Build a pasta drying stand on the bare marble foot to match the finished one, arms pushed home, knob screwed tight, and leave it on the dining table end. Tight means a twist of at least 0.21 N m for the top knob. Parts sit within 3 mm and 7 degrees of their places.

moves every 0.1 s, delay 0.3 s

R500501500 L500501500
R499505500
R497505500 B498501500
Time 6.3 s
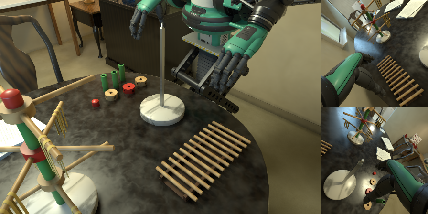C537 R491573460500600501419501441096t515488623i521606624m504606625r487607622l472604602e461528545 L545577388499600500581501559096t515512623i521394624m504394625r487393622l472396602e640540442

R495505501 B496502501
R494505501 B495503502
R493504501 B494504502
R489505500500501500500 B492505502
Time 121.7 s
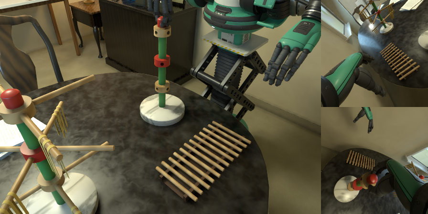C537 R501558445500600500552500415035t515522624i524572625m506571625r490541564l479539558e484541543 L580576391499600499578501563096t515512623i521394624m504394625r487393622l472396602e672540449

R500505501500504500500t501508498i499497499m500496498r500500499
R499505501500523501500t502518495i499492498m500493497r500500497l500500498
R499504501500536501500t502519495l501500497e479497533
R501504502500544500500i499491498m500493497r500500497e482488534
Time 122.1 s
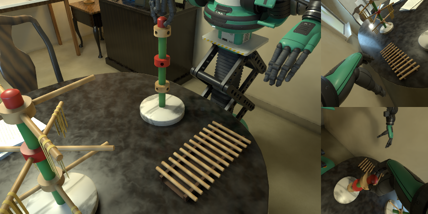C537 R502558444501600499584498445028t515525624i524569625m506566626r490540566l479539559e491541532 L581576391499600500578501563096t515512623i521394624m504394625r487393622l472396602e673540449

R501504501500549500500t503519494i498490497m500491496r500500497l501501497e488482533 Le501496501
R502502501499553500500t504520494i498488497m500490496e496473526
R502503500499556500500t505522493i498488497r500500497l500500498
R502502499499557501500r500501497l500500498
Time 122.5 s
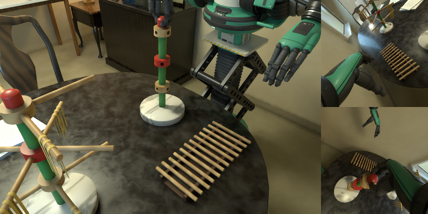C537 R501559445501600500551500414022t513529624i524568625m506565625r490540563l479539557e484540543 L580576391499600500578501563096t515512623i521394624m504394625r487393622l472396602e672540449

R502502499499557501500l500501498e523463492
R502502499499557501500
R502502498500555501500t505522492m500492497r500501498l500501498
R501502498500551501500e535482467
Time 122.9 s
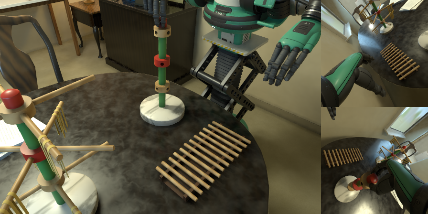C537 R501559445501600500485501401022t513529624i524567625m506564624r490540560l479540554e485528550 L580576391499600499578501563096t515512623i521394624m504394625r487393622l472396602e672540449

R501502498500547501500t503512497i499495499m500496499r500500499l500500499
R501502498500542501500t501500500i500501500m499500500r500499501l500500501
R500502498501523501500t501500500m500501500
R500503498501493501500t502499500i500502500m500501499r500500501e495504502
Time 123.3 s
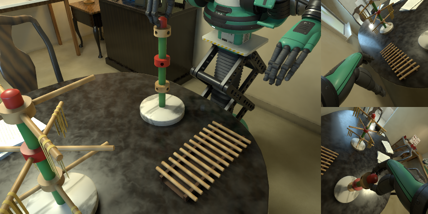C537 R502560445501600500414501449022t513528624i524567625m506564624r490541557l478541551e497518541 L580576391499600499578501563096t515512623i521394624m504394625r487393622l472396602e672540449

R499503500501469500500t501500500i500503500m500501499
R499503501500457500500t501499500i500504500m500502499
R499504501500451500500t500498500m500503500
R499505501500447500500t500499499i500501500
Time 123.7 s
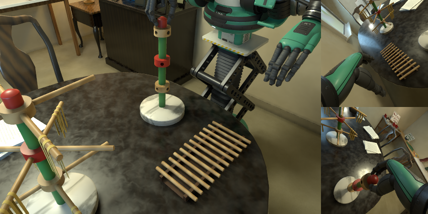C537 R502560445500600500403500477027t512525624i524568625m506567625r490540558l478541552e503518534 L581576391499600500578501563096t515512623i521394624m504394625r487393622l472396602e672540449

R500505501500445499500i500499500m500501500
R500505500500443499500t501499500i500499500m500501500r500500502l501499502
R499505500500442499500i500500501m500502500r500498503l501499504e484530505
R499504500500443499500m500502501r500499505l500500503
